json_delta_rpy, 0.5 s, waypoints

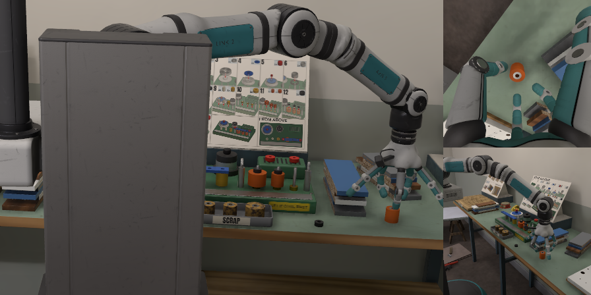R 343 -662 26, 0 0 -100, 96 -27 0, 63, tips 0 -40 146, 113 -36 129, 23 32 147, -24 32 146, -112 -36 129. Base. Camera -1178 -19 646, 94 -12 -31, -11 -99 5

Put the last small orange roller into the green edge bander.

{"arm": {"position": {"x": -0.3, "y": 0.2, "z": -8.9}, "rotation": {"roll": -0.1, "pitch": 0.0, "yaw": 2.0}, "grip": 0.36, "thumb": {"thumb_x": 0.0, "thumb_y": 5.0, "thumb_z": 0.0}, "index": {"index_x": 0.1, "index_y": 0.1, "index_z": -0.1}, "middle": {"middle_x": -3.0, "middle_y": -5.0, "middle_z": 0.0}, "ring": {"ring_x": 3.0, "ring_y": -4.0, "ring_z": 0.0}, "little": {"little_x": -0.1, "little_y": 0.1, "little_z": -0.1}}}
